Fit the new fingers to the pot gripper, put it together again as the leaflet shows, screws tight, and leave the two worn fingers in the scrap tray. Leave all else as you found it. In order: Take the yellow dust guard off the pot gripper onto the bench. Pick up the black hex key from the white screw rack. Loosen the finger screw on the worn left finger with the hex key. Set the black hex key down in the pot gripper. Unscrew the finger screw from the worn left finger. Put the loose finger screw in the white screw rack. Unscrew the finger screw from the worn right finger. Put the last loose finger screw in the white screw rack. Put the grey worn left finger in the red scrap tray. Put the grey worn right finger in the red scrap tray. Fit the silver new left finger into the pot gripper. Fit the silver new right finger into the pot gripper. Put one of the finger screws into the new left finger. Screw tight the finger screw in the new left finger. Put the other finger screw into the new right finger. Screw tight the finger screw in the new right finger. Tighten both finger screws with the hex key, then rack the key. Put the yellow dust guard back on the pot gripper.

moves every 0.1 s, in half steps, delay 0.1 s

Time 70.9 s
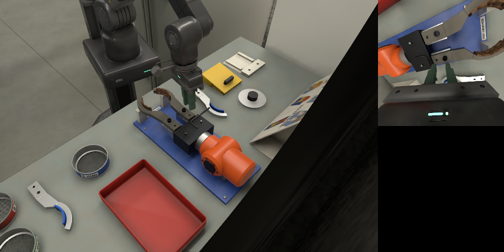C549 R505655406508599489451514586022e469531469

R483498501514510510500
R489498503510506507500
R493498502505504504500
R498498501
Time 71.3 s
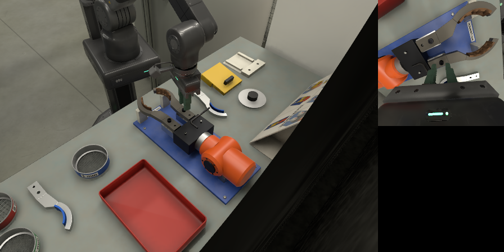C549 R502655406500600500457500590022e470532465

hold
hold
R498500501500520500500
R498502501500544500500
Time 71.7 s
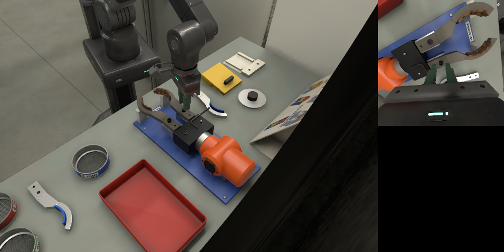C549 R502655406500600500460500591022e470532465

R499502502500572500500
R499502502498590499500
R499502502498598499500
R498502501500602500500
